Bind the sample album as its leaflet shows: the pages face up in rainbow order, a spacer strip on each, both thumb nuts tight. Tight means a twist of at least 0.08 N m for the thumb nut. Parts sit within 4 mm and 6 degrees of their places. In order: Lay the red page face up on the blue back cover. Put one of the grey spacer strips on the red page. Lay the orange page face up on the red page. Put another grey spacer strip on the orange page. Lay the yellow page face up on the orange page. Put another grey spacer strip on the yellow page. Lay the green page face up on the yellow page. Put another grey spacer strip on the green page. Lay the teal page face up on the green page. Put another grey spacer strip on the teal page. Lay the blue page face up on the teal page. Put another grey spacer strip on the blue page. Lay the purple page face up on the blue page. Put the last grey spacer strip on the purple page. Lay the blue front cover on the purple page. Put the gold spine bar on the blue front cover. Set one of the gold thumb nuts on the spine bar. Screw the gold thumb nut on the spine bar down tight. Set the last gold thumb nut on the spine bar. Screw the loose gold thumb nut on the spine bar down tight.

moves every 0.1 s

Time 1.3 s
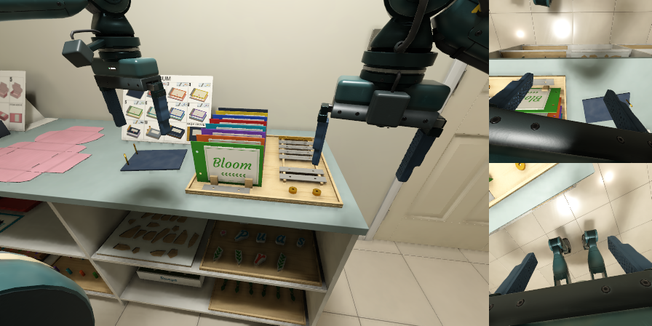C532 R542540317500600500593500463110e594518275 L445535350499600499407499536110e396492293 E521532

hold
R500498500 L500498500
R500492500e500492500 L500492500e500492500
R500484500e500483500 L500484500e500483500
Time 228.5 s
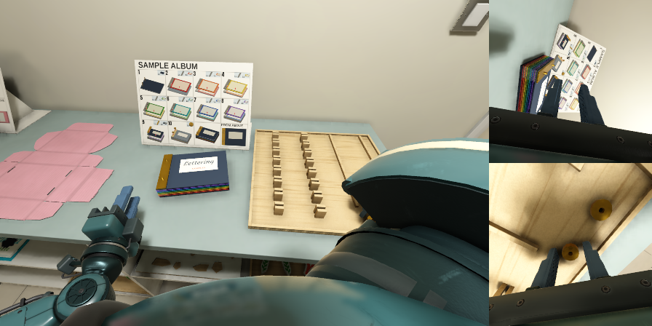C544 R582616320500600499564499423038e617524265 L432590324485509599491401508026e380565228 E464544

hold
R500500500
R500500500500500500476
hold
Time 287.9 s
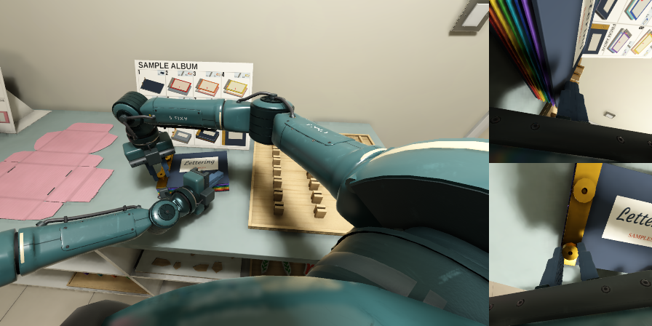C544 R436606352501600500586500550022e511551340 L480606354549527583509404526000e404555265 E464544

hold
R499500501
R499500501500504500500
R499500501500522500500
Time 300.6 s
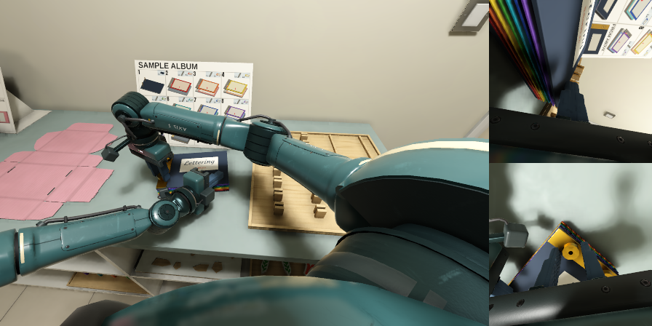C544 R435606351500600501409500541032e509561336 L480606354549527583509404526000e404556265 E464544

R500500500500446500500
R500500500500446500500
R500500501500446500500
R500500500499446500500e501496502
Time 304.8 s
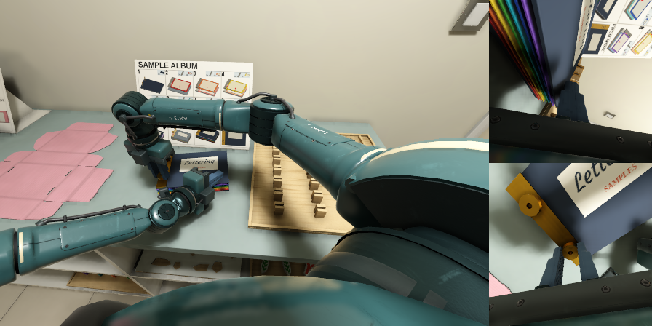C544 R437606352500600500591500459022e510551340 L480606354549527583509404526000e404555265 E464544

R500499500500554500500
R500499500500554500500
R500499500500554500500
R500499500500555500500
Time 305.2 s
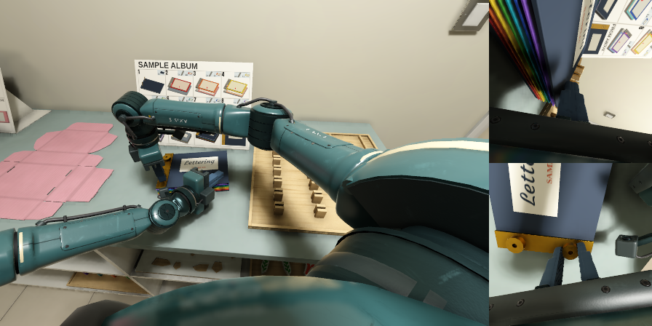C544 R437606351500600500535500406022e510554339 L480606354549527583509404526000e404555265 E464544

R500499500500555500500
R500499500500554500500
R500499500500554500500
R500499500500554500500
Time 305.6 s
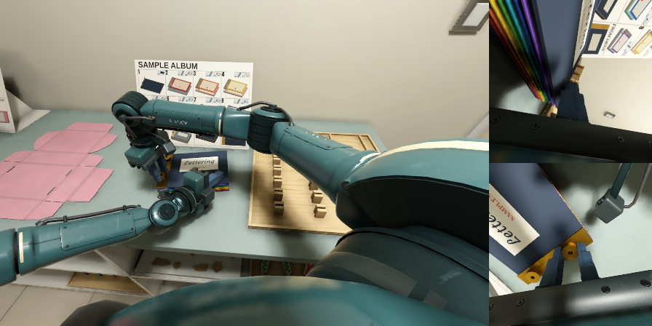C544 R437606351500600500458500409022e510556339 L480606354549527583509404526000e404555265 E464544

R500500500500554500500
R500500500500554500500e499510496
R500500500500554500500
R500499500500554500500
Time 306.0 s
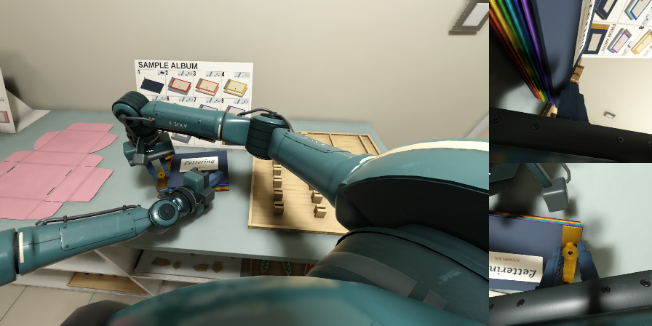C544 R436606351500600500406500465022e510559337 L480606354549527583509404526000e404555265 E464544

R500499500500554500500
R500499500500554500500
R500499500500554500500
R499499500500554500500
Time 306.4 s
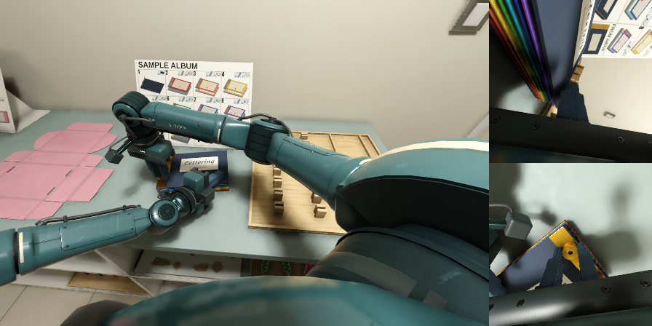C544 R436606351500600500409500541022e509562336 L480606354549527583509404526000e404555265 E464544

R500499500500554500500
R500499500500554500500
R499499500500554500500
R499499500500543500500
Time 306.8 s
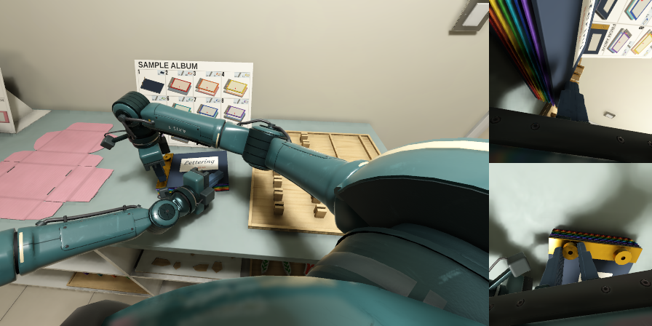C544 R435606351500600500465500594022e508564335 L480606354549527583509404526000e404555265 E464544

R499499500500522500500
hold
hold
R500499500500500500514
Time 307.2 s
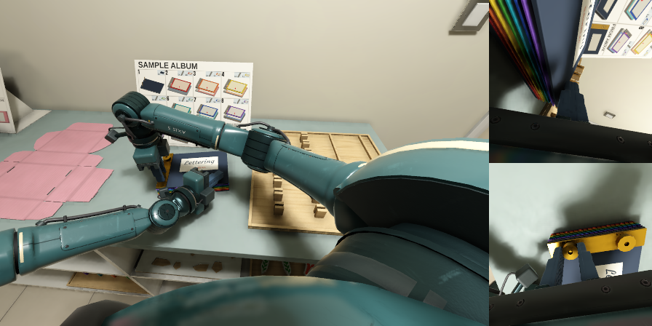C544 R435606352500600500484500599022e508565334 L480606354549527583509404526000e404555265 E464544

R499499500500500500510
R500500500
R500500500500499500500
R501500500500496500500
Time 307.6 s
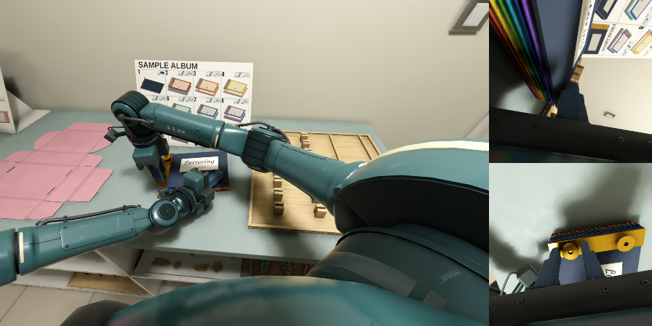C544 R435605352500600500484500599032e508565334 L480606354549527583509404526000e404555265 E464544

R500500500500478500500
R500501500500458500500
R500501501500448500500
R500500501500446500500e502495503
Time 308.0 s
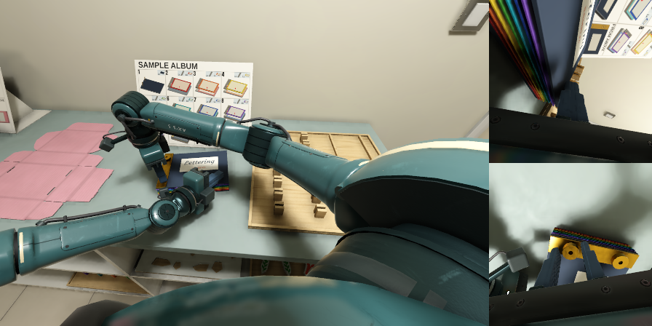C544 R435605351500600501438500579032e508563336 L480606354549527583509404526000e404555265 E464544

R500500500500446500500
R500500500500446500500
R500500500500446500500
R500500500500446500500
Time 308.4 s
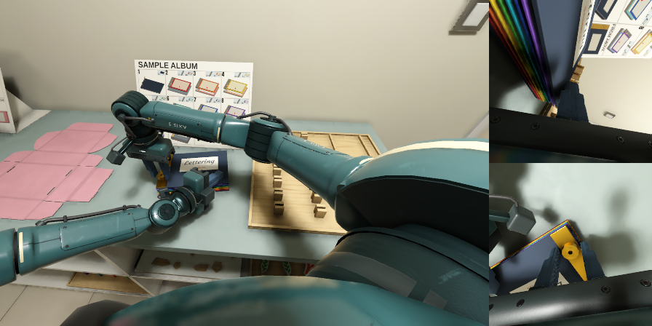C544 R436605351500600500401500512032e509560337 L480606354549527583509404526000e404555265 E464544

R500500500500446500500
R500500500500446500500
R500500500500446500500
R500500500500446500500
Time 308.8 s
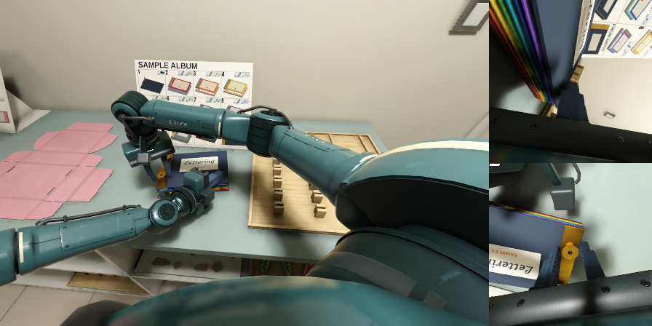C544 R436605350500600500421500438032e510557338 L480606354549527583509404526000e404555265 E464544

R500501500500446500500
R500500501500446500500
R500500501500446500500
R500500500499446500500
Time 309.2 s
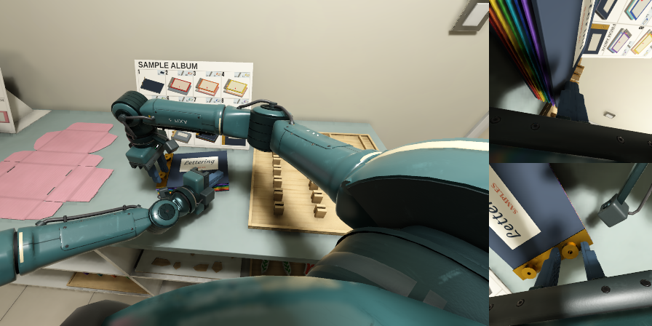C544 R437605351500600500488500401032e510554339 L480606354549527583509404526000e404555265 E464544

R500500500499446500500
R500500501500446500500e500499500
R500501501500446500500
R500501500500446500500
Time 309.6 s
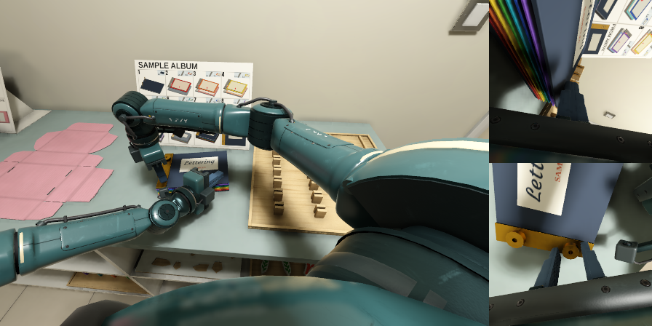C544 R437606352500600499562499421032e510553340 L480606354549527583509404526000e404555265 E464544

R500500500500446500500
R500500500500446500500
R500500501500446500500
R500500501500446500500
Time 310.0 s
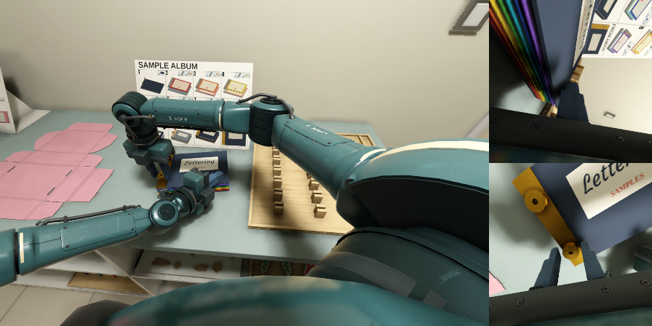C544 R437606352500600500599500488032e510551340 L480606354549527583509404526000e404555265 E464544

R500500500500446500500
R500500500500446500500
R499500500500446500500
R499500500500449500500
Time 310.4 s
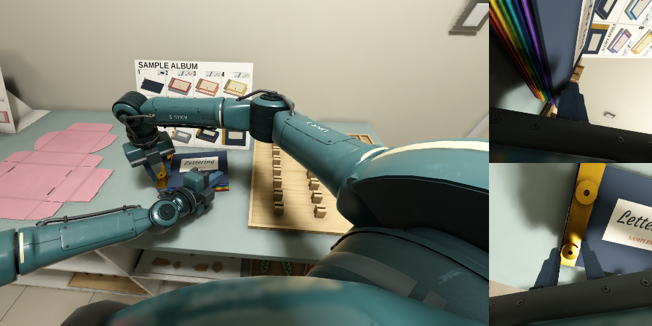C544 R436606353500600500579500561032e511549341 L480606354549527583509404526000e404555265 E464544

R500500500500467500500
hold
hold
hold
hold
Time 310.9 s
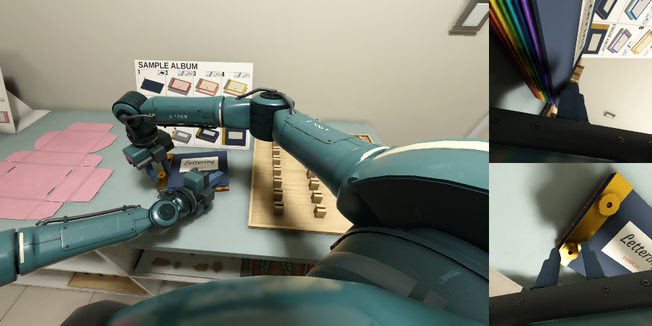C544 R436606352500600500558500581032e511549341 L480606354549527583509404526000e404555265 E464544

hold
R500501500
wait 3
R500501500500500500482
hold
hold
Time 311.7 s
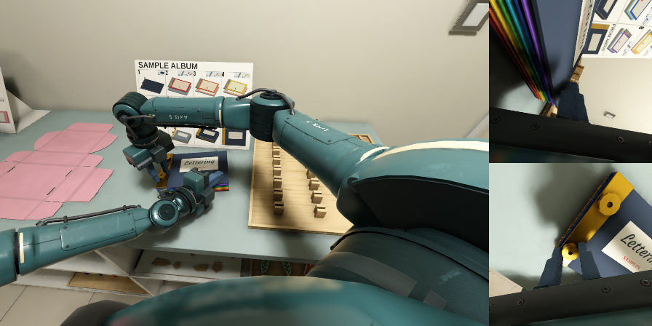C544 R436606352500600500558500581023e511549341 L480606354549527583509404526000e404555265 E464544

hold
hold
hold
R500500500500511500500
R500500501500532500490
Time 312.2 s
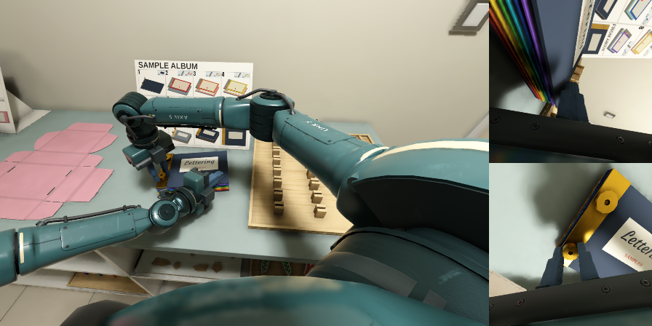C544 R436606352500600500567500574022e511549341 L480606354549527583509404526000e404555265 E464544

R500500501500548500500
R500500500500553500500
R500500500500554500500
R500500500500554500500e499508498
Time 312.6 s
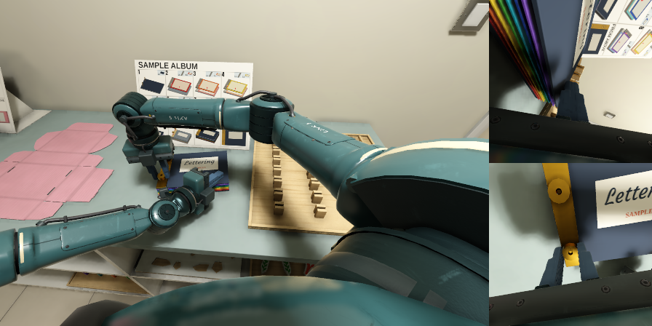C544 R436606352500600500600500506022e511550340 L480606354549527583509404526000e404555265 E464544

R500500500500554500500
R500500500500554500500
R500500500500555500500
R500500500500555500500
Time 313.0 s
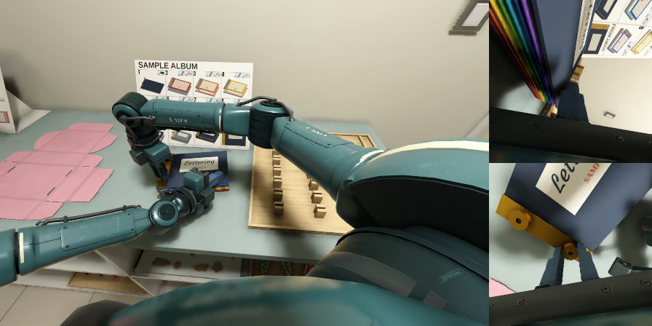C544 R437606352500600500575500434022e510553340 L480606354549527583509404526000e404555265 E464544

R499500500500554500500
R499500500500554501500
R499500500500554501500
R499500500500554500500
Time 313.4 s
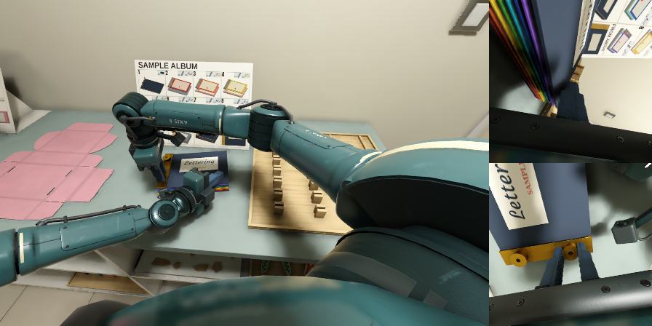C544 R437606351500600500506500400022e510555339 L480606354549527583509404526000e404555265 E464544

R499500500500554500500
R499500500500554501500
R499500500500554500500
R499500500500554500500
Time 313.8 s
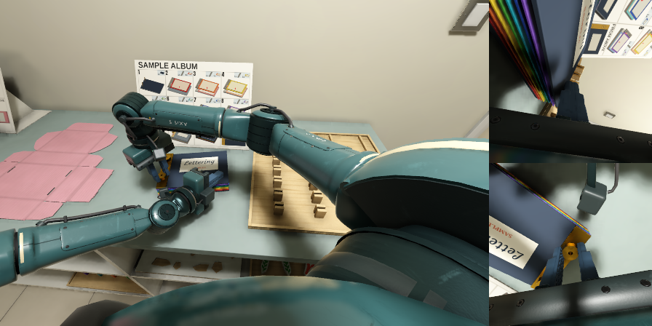C544 R437606351500600500434500425022e510556339 L480606354549527583509404526000e404555265 E464544

R500500500500554500500e499509497
R500500500500554500500
R500500500500554500500
R499499500501554500500
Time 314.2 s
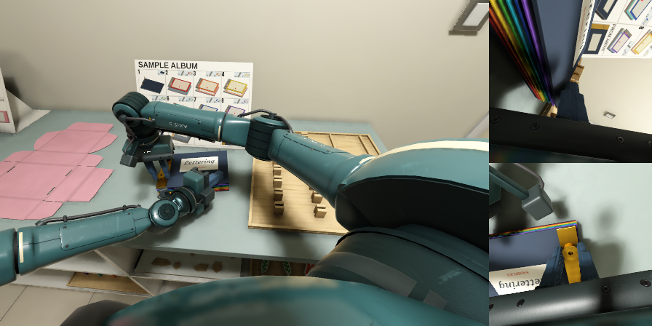C544 R436606350500600500400500493022e509559337 L480606354549527583509404526000e404555265 E464544

R500499500501554500500
R500499500500554500500
R500499500500554500500
R500499500500554500500
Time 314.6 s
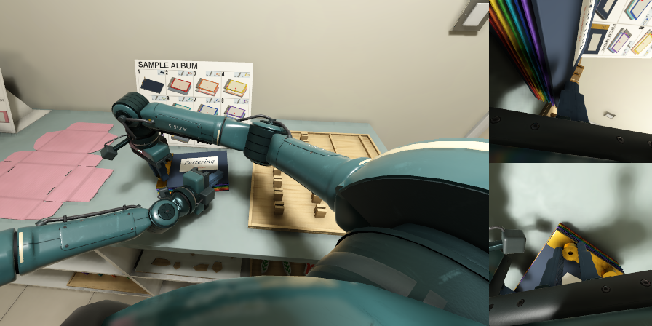C544 R435606351500600501425500566022e509562336 L480606354549527583509404526000e404555265 E464544

R500499500500554500500
R500499500500554500500e497510494
R500499500500543500500
R500499500500522500500
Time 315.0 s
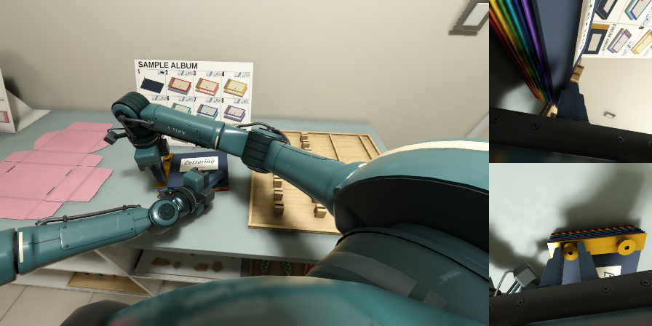C544 R435606352500600500482500598022e508565334 L480606354549527583509404526000e404555265 E464544

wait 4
R500498500
hold
hold
R500498500500500500514
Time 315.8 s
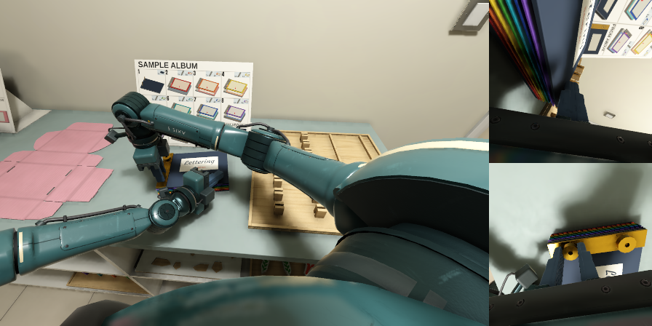C544 R435606352500600500483500599022e508565334 L480606354549527583509404526000e404555265 E464544

R500498500500500500510
hold
hold
R501501500500488500500
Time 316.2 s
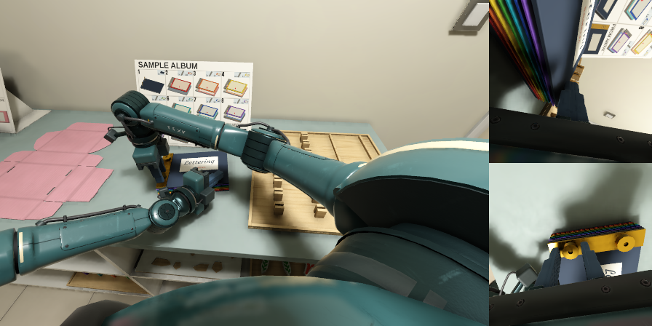C544 R435605352500600500483500599032e508565334 L480606354549527583509404526000e404555265 E464544

R501501500500467500500
R500500500500452500500
R500499500500447500500
R500500500500446500500
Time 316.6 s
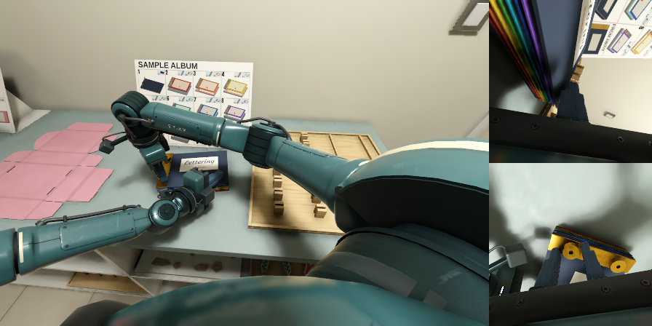C544 R435605351500600501431500572032e509563336 L480606354549527583509404526000e404555265 E464544

R500500500500446500500
R499500501500446500500
R500500501500446500500
R500500501500446500500
